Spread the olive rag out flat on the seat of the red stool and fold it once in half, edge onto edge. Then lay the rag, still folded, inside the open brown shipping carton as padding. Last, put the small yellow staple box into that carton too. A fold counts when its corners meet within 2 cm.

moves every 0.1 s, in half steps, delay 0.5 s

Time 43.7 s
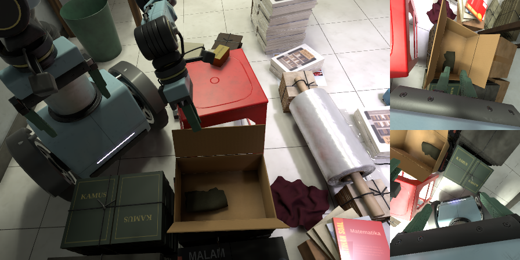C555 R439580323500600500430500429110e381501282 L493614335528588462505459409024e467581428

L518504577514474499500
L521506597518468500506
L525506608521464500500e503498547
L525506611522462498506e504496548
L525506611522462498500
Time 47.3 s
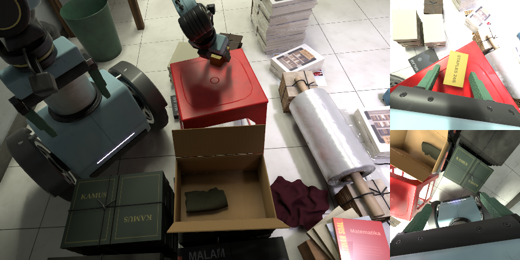C555 R439580323500600500430500428110e381501282 L511630419528585544584500446067e470573464

L500500500500500500460
hold
hold
hold
L496476491
L492452477500502500500
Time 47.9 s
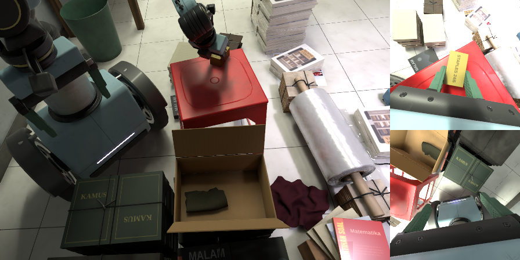C555 R439580323500600500430500428110e381501282 L511630419528585544584500446039e470573464

L491448457500510500500
L489458440500522500500e518498466
L490474429501536498500e519498465
L490488425501548498500e515498467
L490498420500552500500
L490498416500552500500
L488500415500552500500
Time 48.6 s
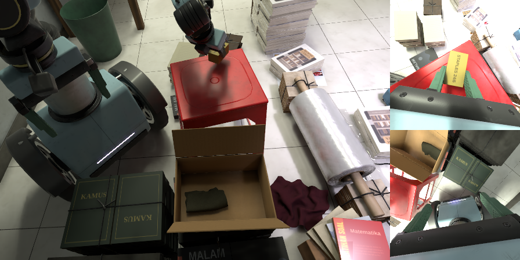C555 R439580323500600500430500428110e381501282 L509622412530585542581500441039e473573460

L488500415500552500500
L487500414500552500500
L487500414498552499500
L487500414497554501500e514492469
L487500414500554500500e515490467
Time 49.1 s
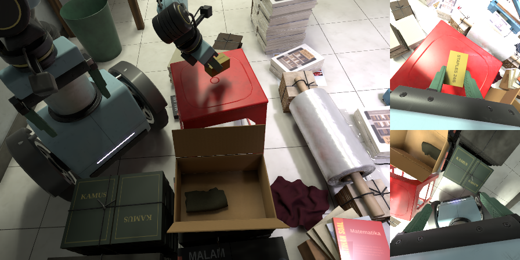C555 R439580323500600500430500429110e381501282 L507619393545585528551500414039e476573452

L484498415500552500500e511492465
L482500414500552500500e510494464
L482500414500552500500e510492464
L482498414498552499500e510490464
L484498419497550501500
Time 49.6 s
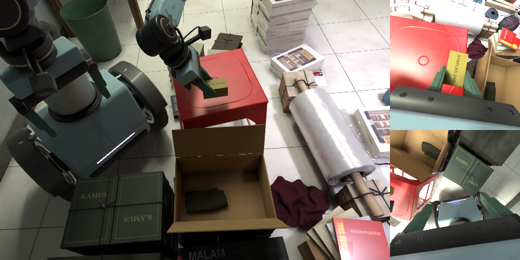C555 R439580323500600500430500429110e381501282 L503620367553585500498500400039e479572440

L483500425499546502500
L487498443500534500500
L491498466498522499500
L497498485
L499500497500502500500
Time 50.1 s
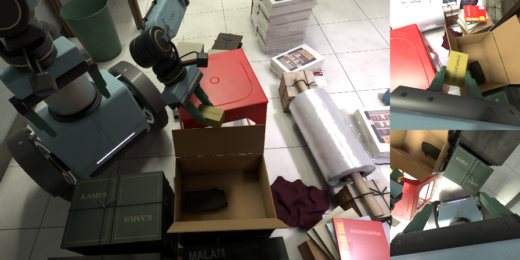C555 R439580323500600500430500428110e381501282 L498620343546585475451501413039e481570430

hold
hold
L501524489500500500500
L500550478
L498568470
